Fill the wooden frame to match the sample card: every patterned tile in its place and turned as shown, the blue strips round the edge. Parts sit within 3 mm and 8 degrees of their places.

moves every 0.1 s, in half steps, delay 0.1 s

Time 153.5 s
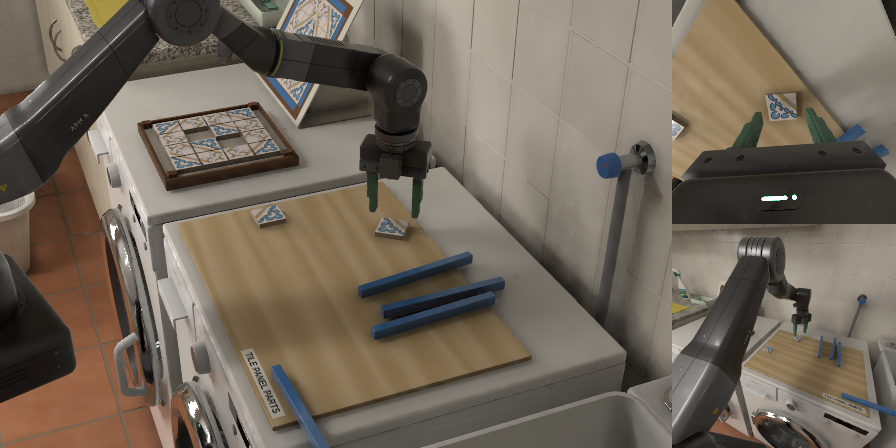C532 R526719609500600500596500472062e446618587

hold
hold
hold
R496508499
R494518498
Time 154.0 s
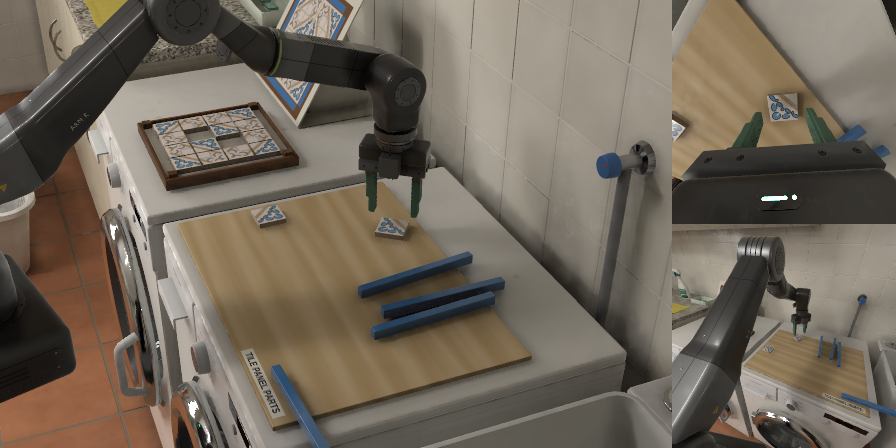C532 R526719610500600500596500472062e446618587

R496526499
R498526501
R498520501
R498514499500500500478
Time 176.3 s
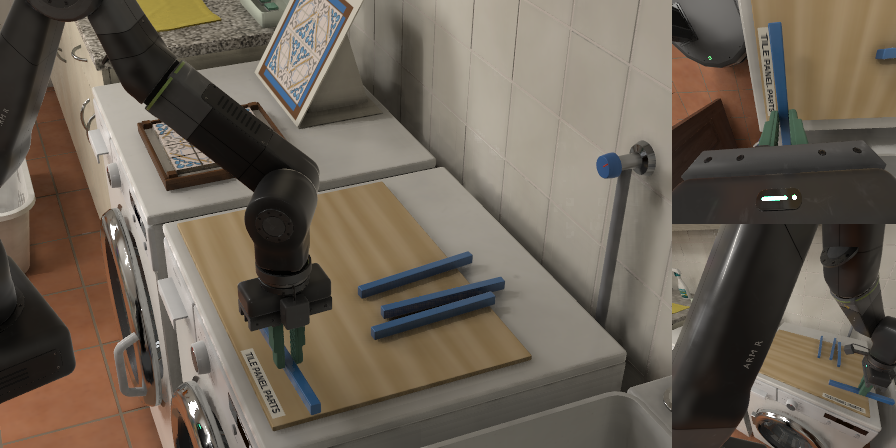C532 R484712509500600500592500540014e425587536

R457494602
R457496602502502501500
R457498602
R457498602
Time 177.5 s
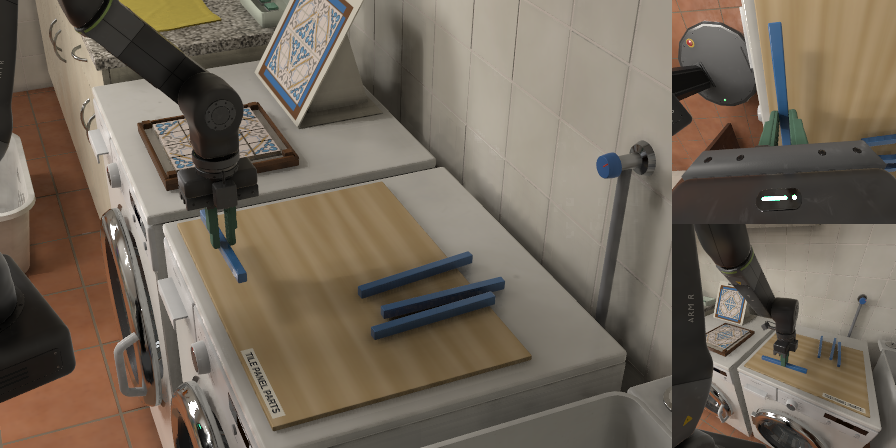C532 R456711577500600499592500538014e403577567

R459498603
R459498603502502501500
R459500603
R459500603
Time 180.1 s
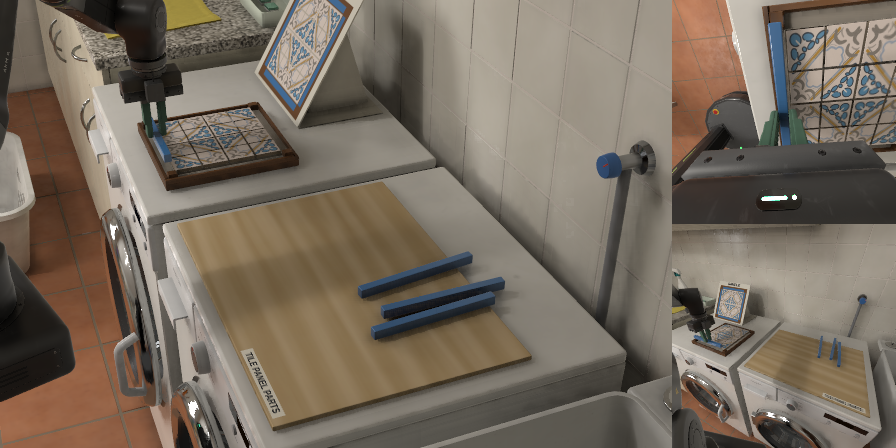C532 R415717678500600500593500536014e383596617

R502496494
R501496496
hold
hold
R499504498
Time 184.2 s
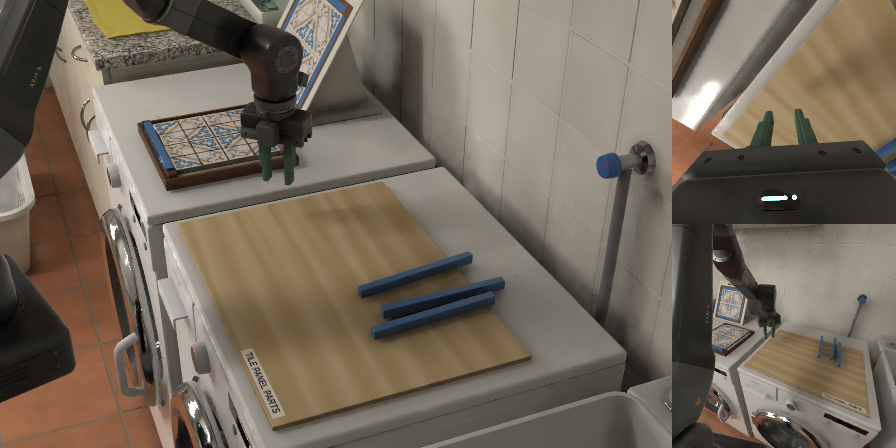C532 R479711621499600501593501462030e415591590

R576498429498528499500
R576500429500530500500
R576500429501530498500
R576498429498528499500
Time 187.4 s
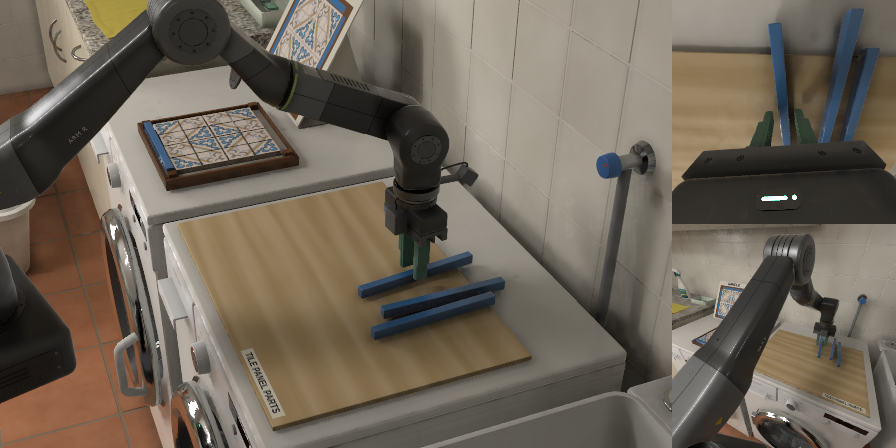C532 R532725574500600500546500411030e453617569

hold
hold
hold
R498484499
R495468503
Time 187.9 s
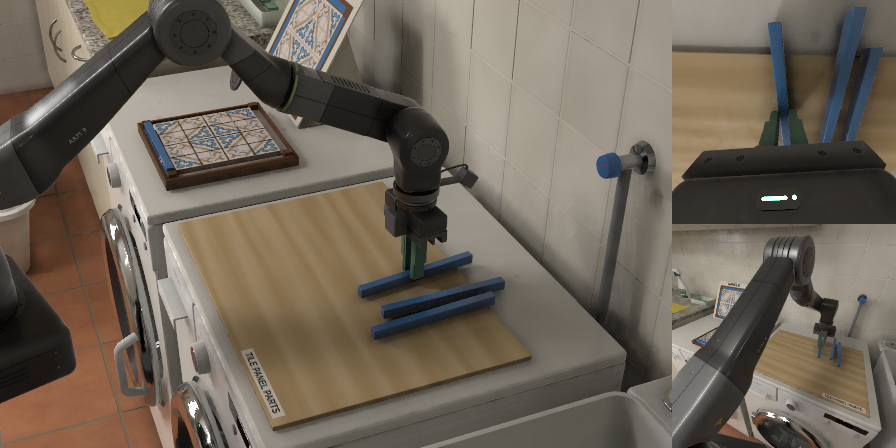C532 R532725574500600500546500411014e453618569

R480450519
R464442537
R447450557
R435468572500502500500
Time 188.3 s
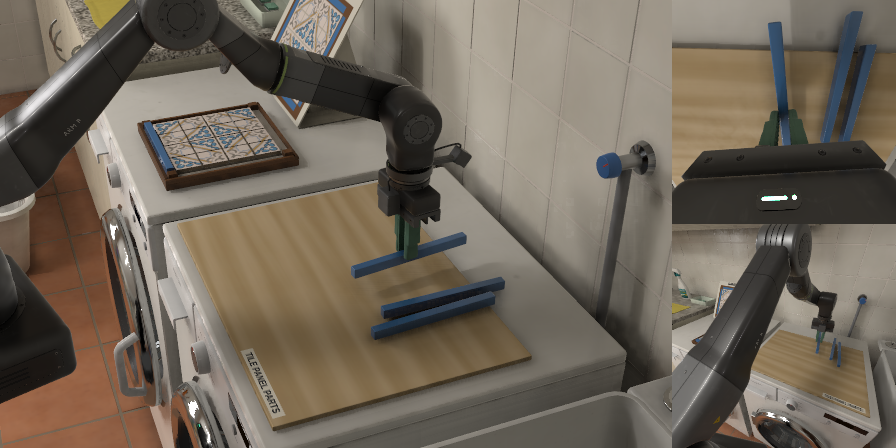C532 R528716578500600500546500411014e447611571

R426480578500504500500
R426486578
R426492578500502500500
R426496578500504500500
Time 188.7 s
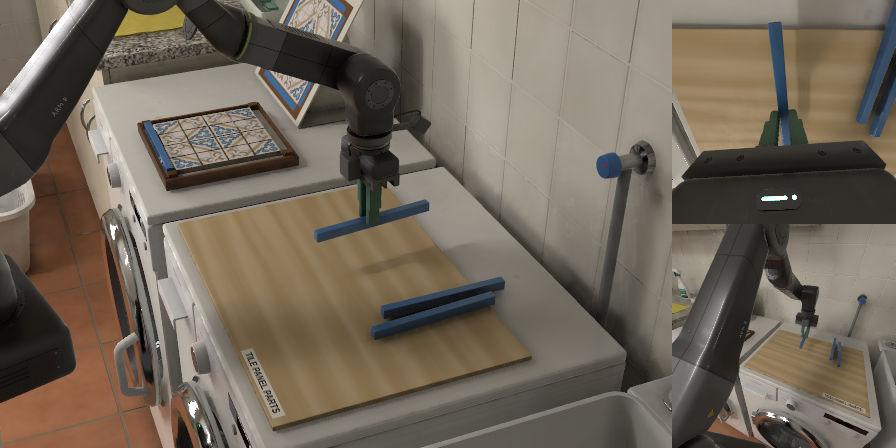C532 R513711594500600500544500410014e437602578

R426496578
R426496578502502501500
R426498578
R429498577500502500500
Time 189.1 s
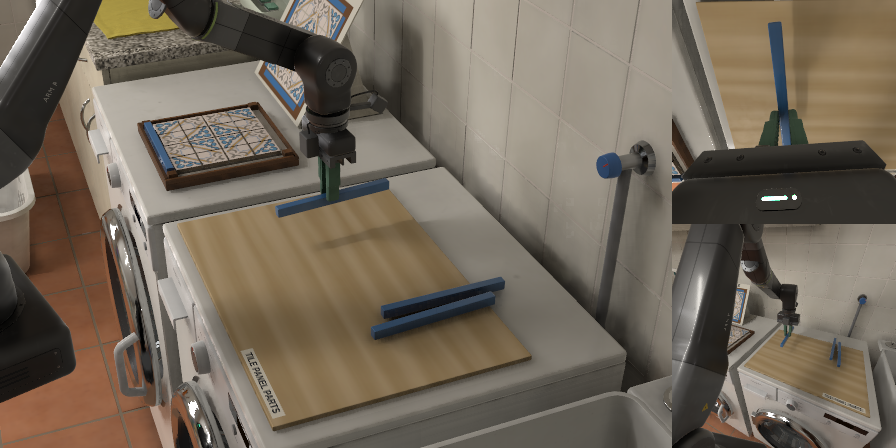C532 R497711612500600500542500409014e427597586

R429498577500504500500
R426498578
R426498578502502501500
R429498577500504500500
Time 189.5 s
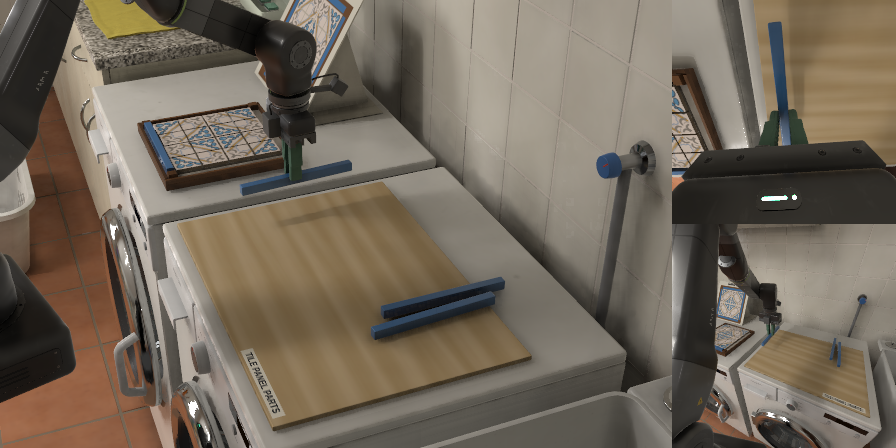C532 R481711629501600500540500409014e417594594

R427500576499504502500
R427502576
R429504577502502501500
R432508574
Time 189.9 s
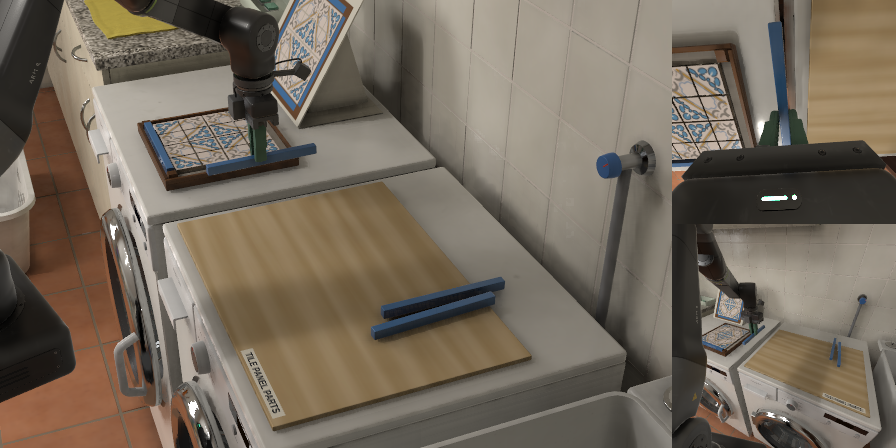C532 R465711647500600499538499408014e408594602

R442512562500502500500
R454514549500504500500
R471516529
R486514512502500501500
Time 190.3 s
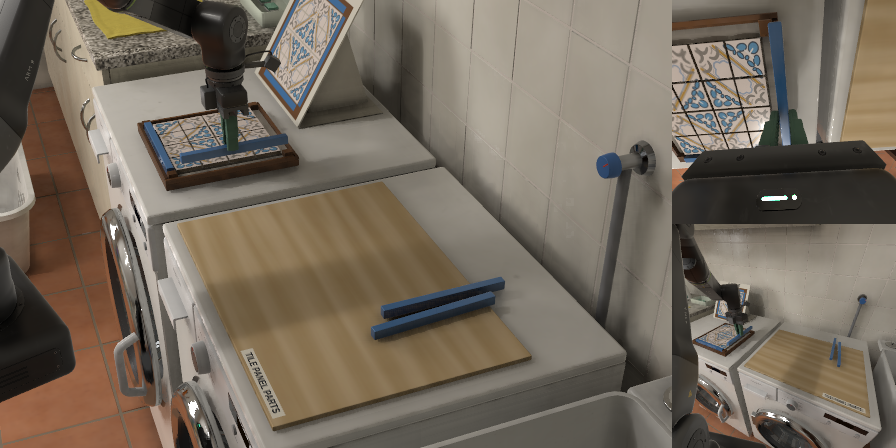C532 R452714661500600499536499407014e402597610

R495508503
hold
hold
hold
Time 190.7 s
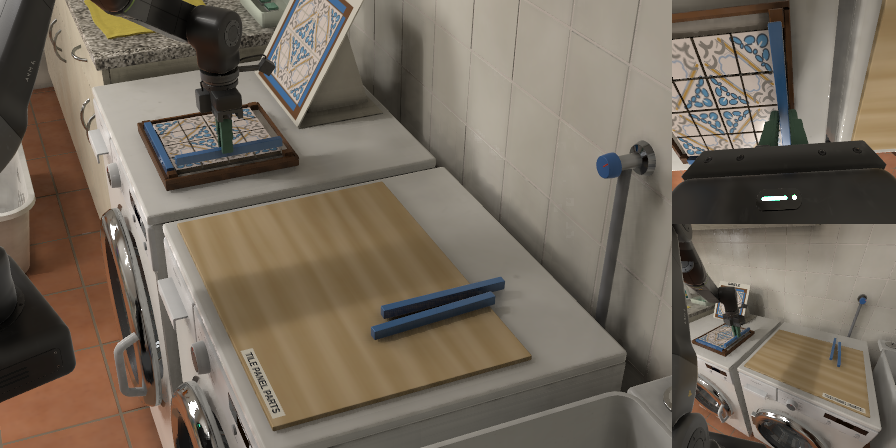C532 R450717663500600500536500407014e402598611

hold
hold
R502496494
R504496495
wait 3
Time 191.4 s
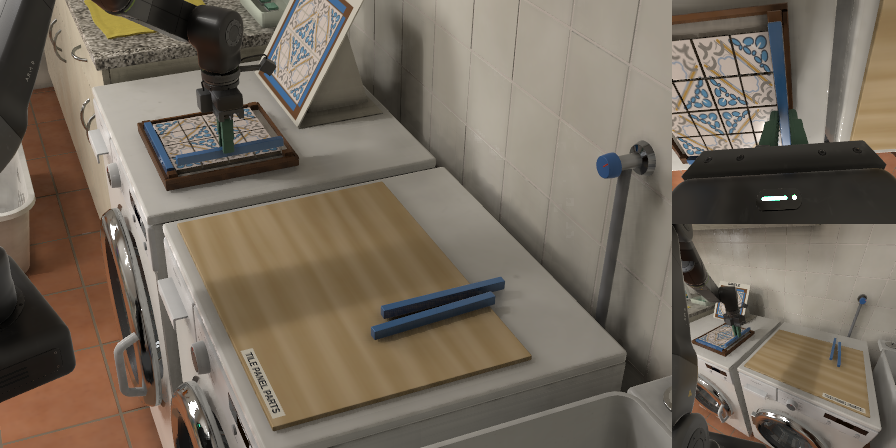C532 R451716663500600500536500407014e402598611

R499506498
R497516497
R499522498
R499522498
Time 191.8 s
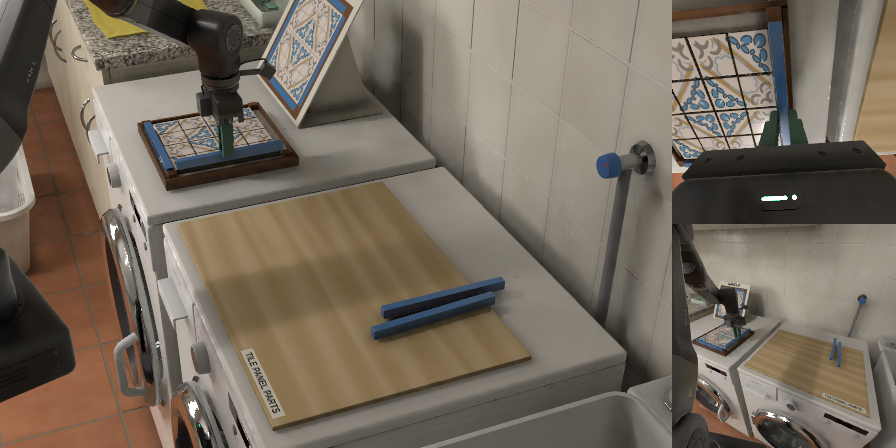C532 R450719663500600500536500407014e402599612

R499518498
R499512498
R501506498
R501502498
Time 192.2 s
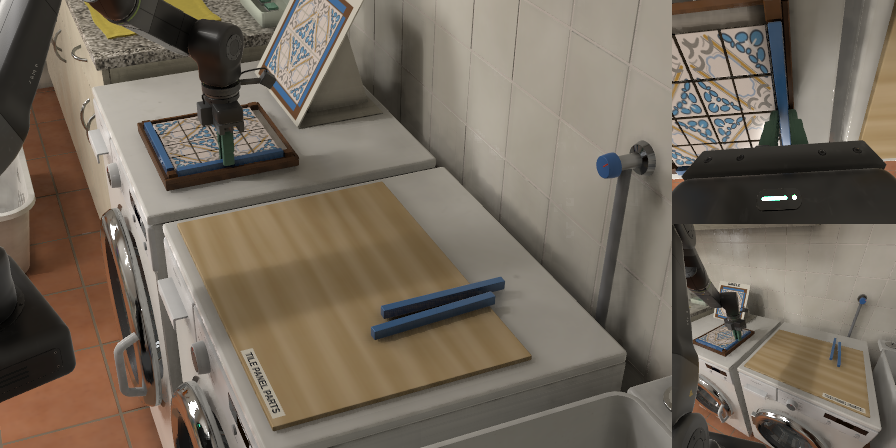C532 R450723663500600500536500407014e403601614

hold
hold
R499500498500500500516
hold
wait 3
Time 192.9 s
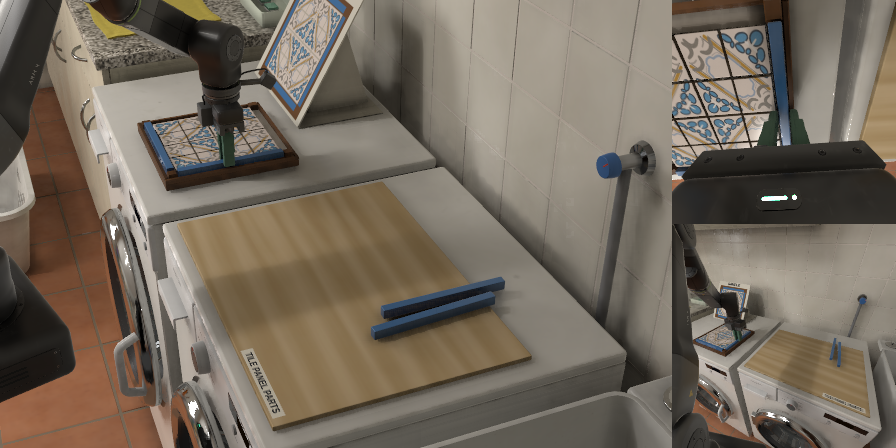C532 R450723663500600500536500407028e403601614

hold
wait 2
R501484498500500500496
R504468493
R519456472
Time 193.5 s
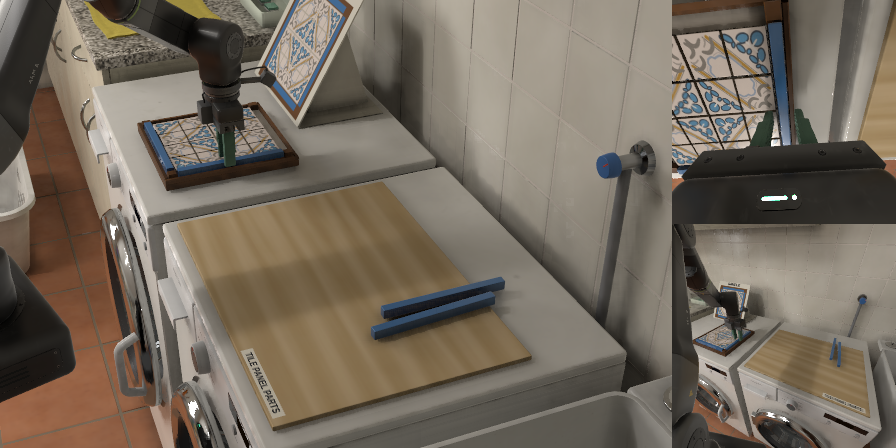C532 R450721662500600500536500407030e403600613

R534452450
R548462431
R558474419
R563484415
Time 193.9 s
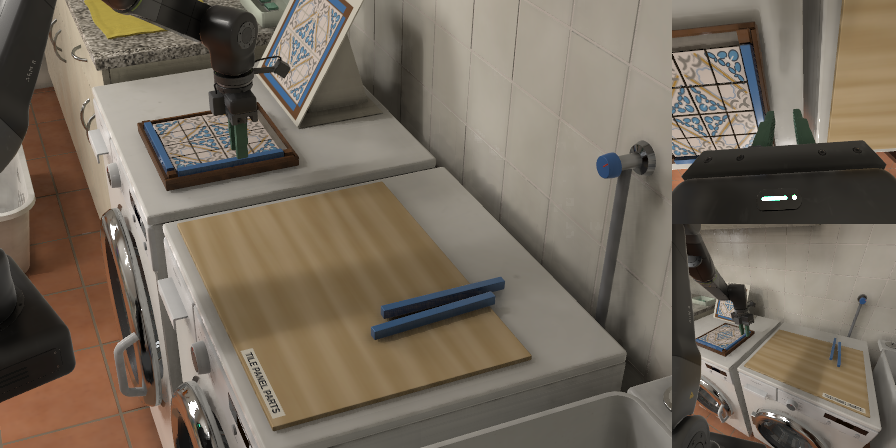C532 R459713651500600500536500407026e405595605

R561492414500498500500
R561496414
R561496414
R561498414
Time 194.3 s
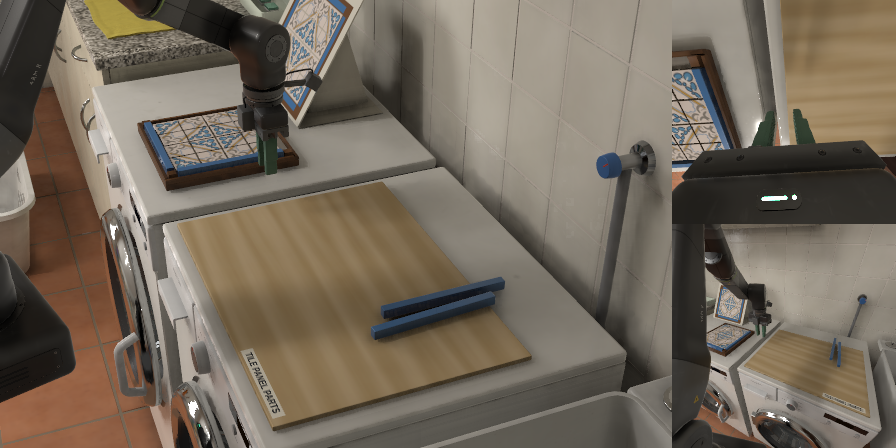C532 R473711632499600500537501407026e412592596

R561498414499498498500
R563498415
R561498414
R561500414
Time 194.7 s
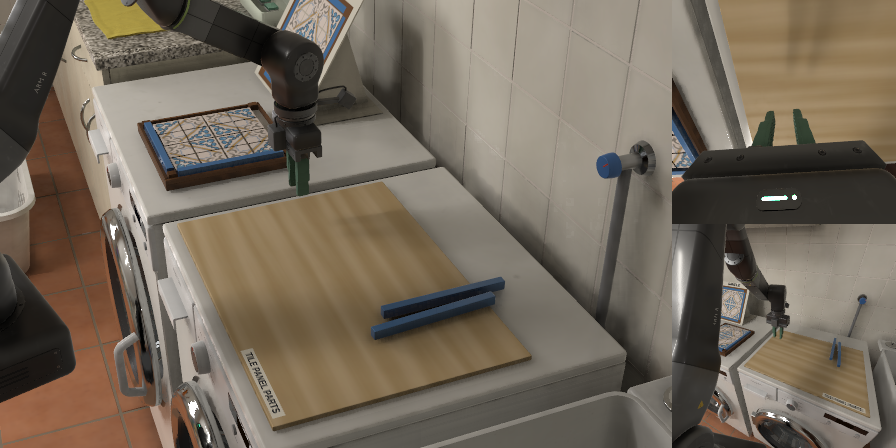C532 R488711613500600500538500407026e420593587

R561498414500498500500
R561498414
R561500414
R561498416
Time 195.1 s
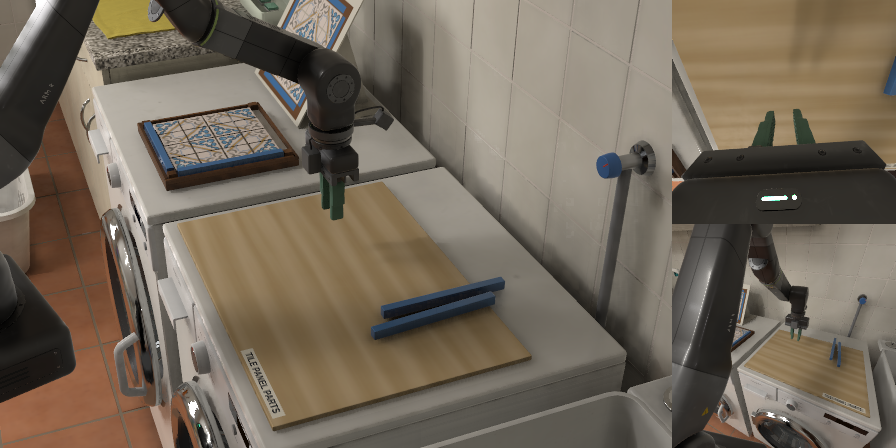C532 R502711594500600501539501408026e429595578

R561498416
R561498416498498499500
R561500414
R561502416
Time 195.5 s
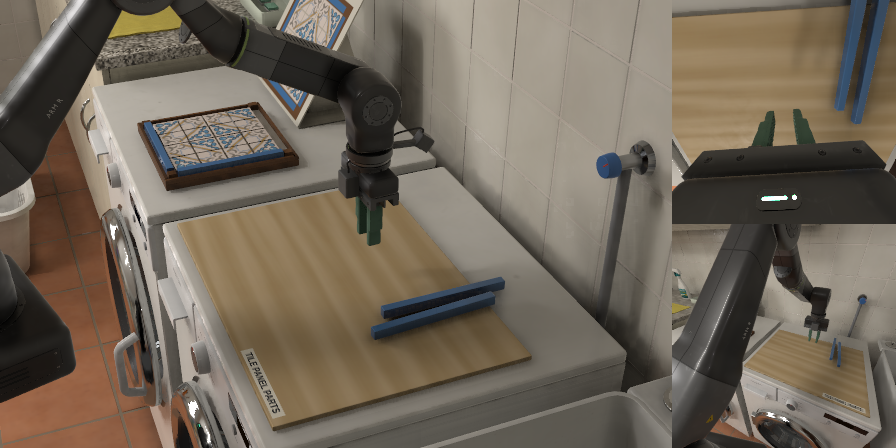C532 R516711575500600500540500408026e438600570

R561502416
R560504418
R557510421501498498500
R547516433
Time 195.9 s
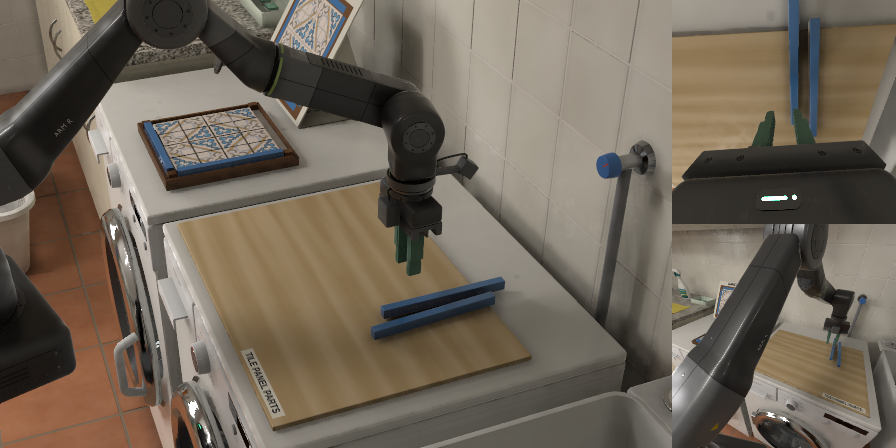C532 R530712557500600500540500408026e447608561

R536520448
R520520468498500499500
R508516486
R501508496
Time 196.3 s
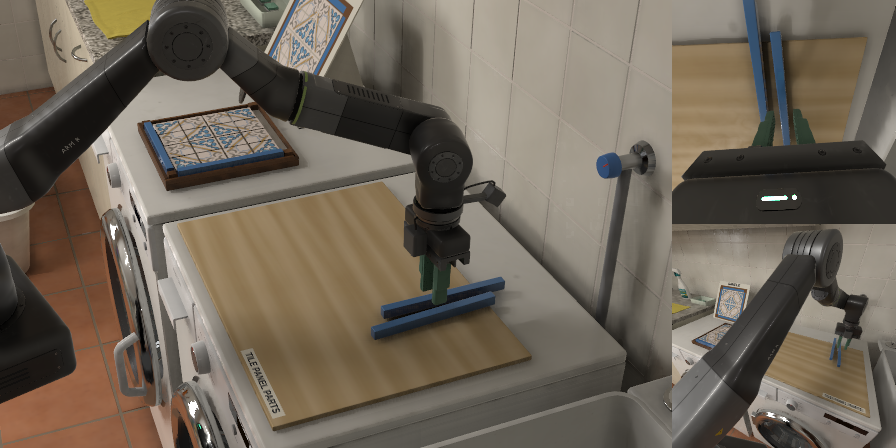C532 R537717547500600500541500409026e454616555

hold
hold
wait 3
R495498503
hold
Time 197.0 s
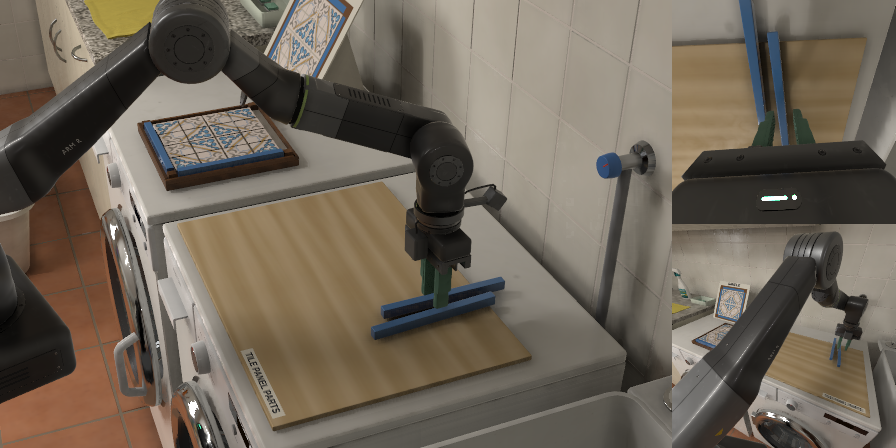C532 R538718546500600500541500409026e455617555

hold
hold
R495506503
R493516504
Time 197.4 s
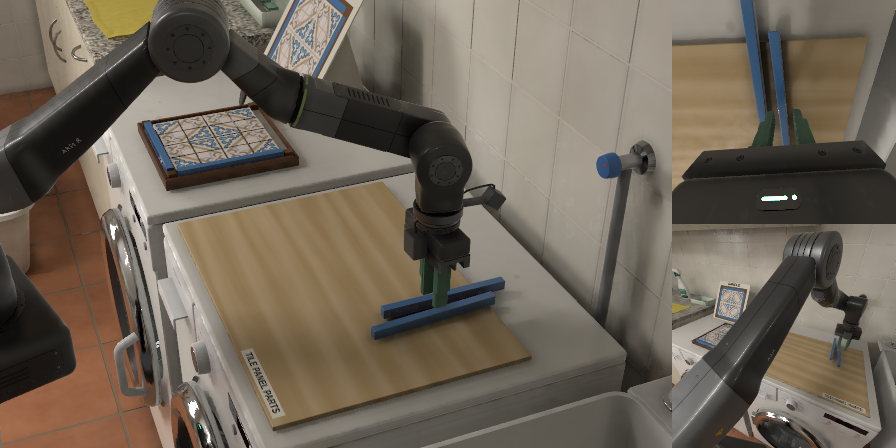C532 R537718547500600500541500409026e455617555

R493524504500498500500
R496526501
R496520501
R496512501500500500474
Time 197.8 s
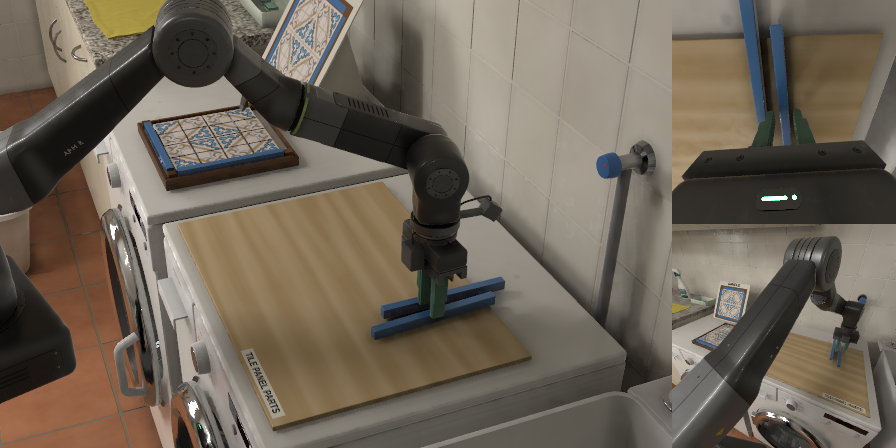C532 R536724547500600500541500409026e456619555

R498506501
R498504499
R498500499
hold
hold
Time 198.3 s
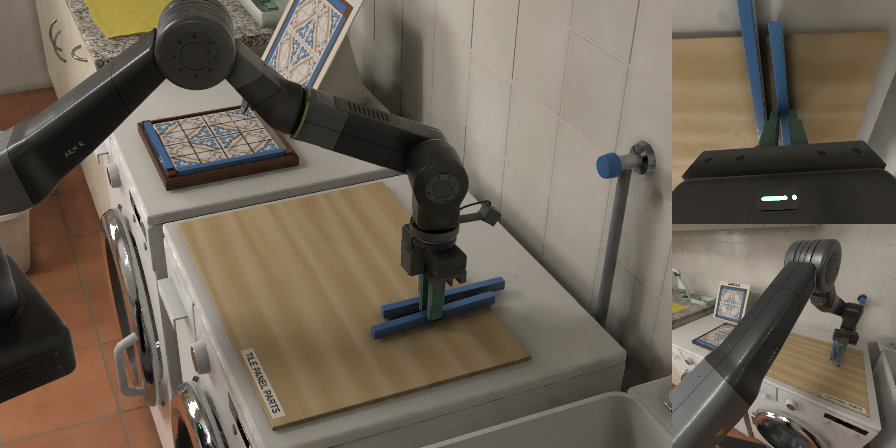C532 R536725547500600500541500409014e456620556

R498484499
R496468505
R486450527501498498500
R474442553500492500500
R462450578500486500500
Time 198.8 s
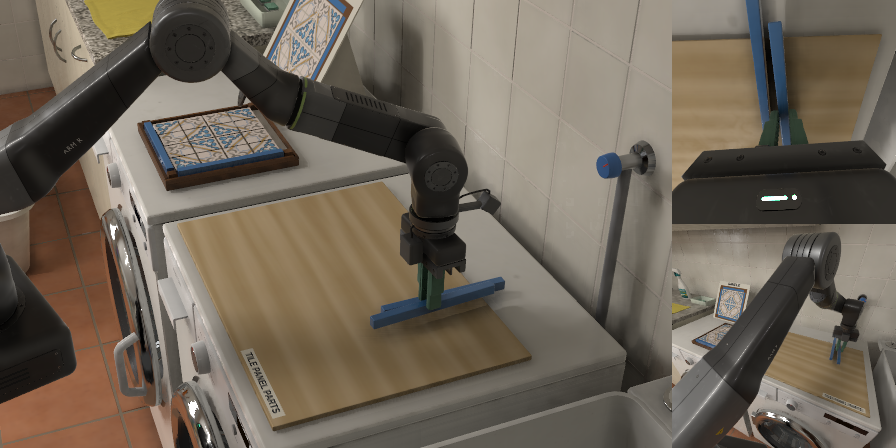C532 R535719550500600500542500409014e454616557

R457468594500480500500
R454480599500474500500
R453488601500470500500
R453492603500470500500
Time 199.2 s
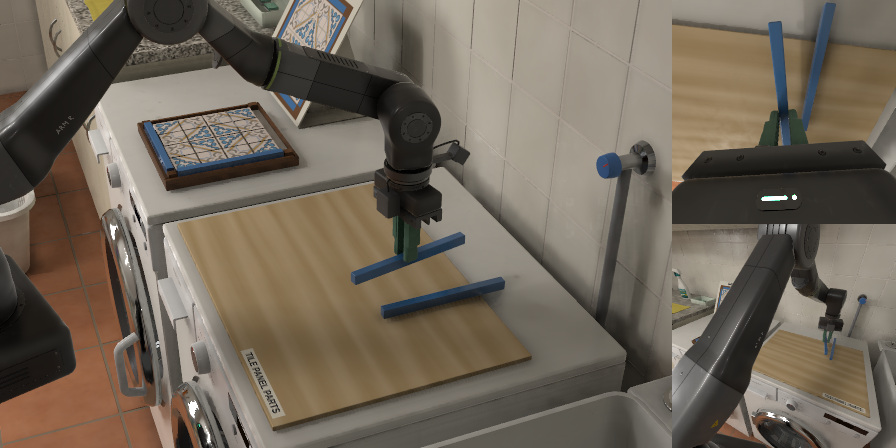C532 R527712569500600500555500416014e446607566

R453496603500470500500
R453496601502470501500
R453498601502470501500
R453498601500470500500
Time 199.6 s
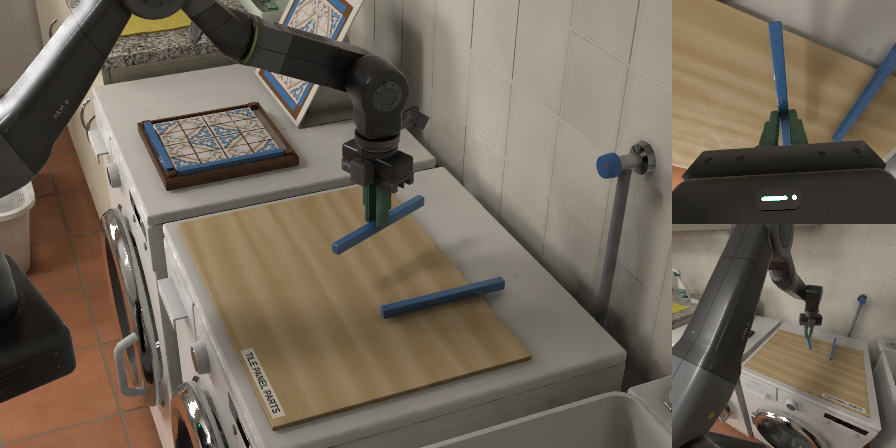C532 R517711592500600500573500432014e439603577

R453498603500470500500
R453496603500470500500
R453498601500470500500
R453498601502470501500
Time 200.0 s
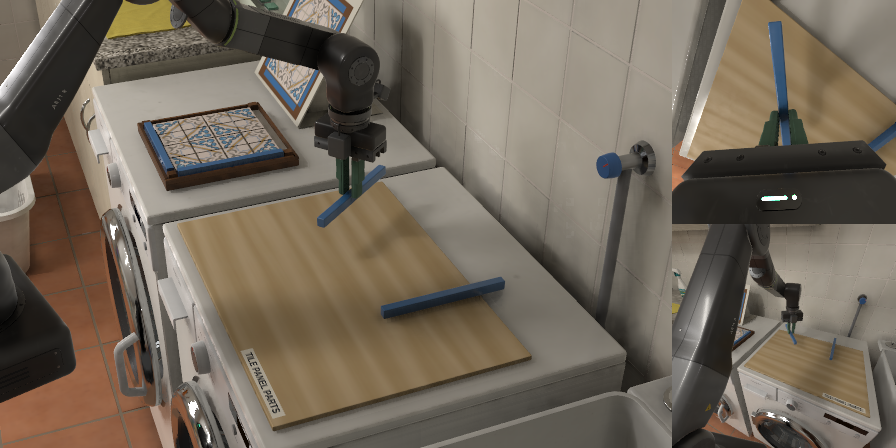C532 R506711614500600499587500450014e432603588

R453498601502470501500
R454498599500470500500
R454498599500470500500
R455498601502470501500
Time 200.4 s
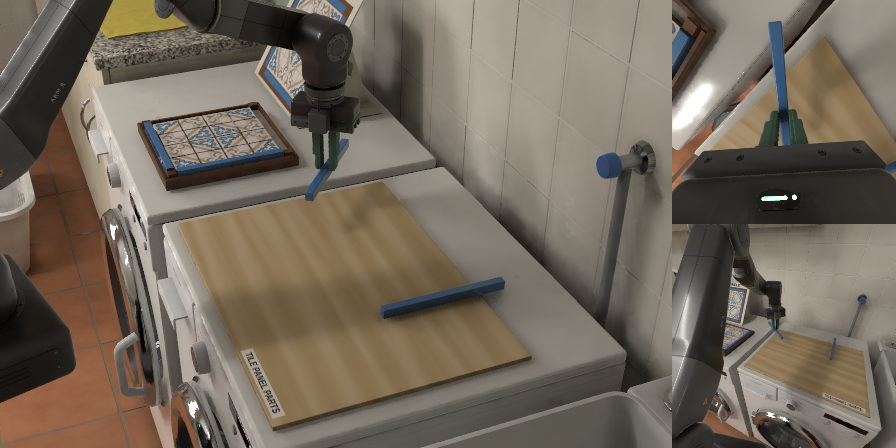C532 R496711637500600499596500472014e426604599

R455498601502470501500
R454498599500470500500
R454498599500470500500
R454500599502470501500
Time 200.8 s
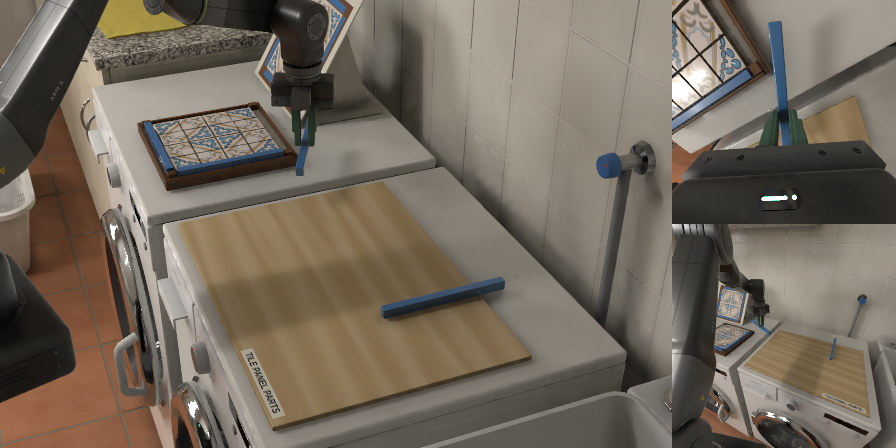C532 R486711660500600499600500495014e421609610

R453500601502470501500
R454502599500470500500
R457506596501470498500
R463512583502474501500
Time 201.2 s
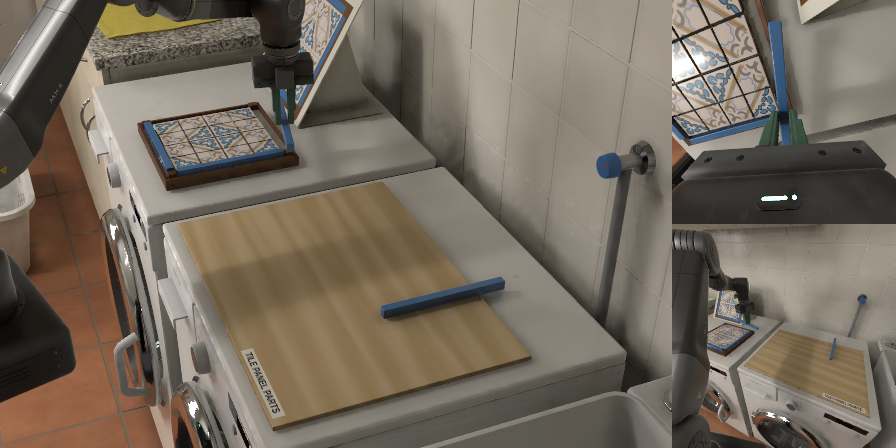C532 R476712682500600499598500519014e415617622

R470514566502480501500
R482514540502486501500
R490514520502492501500
R496508505
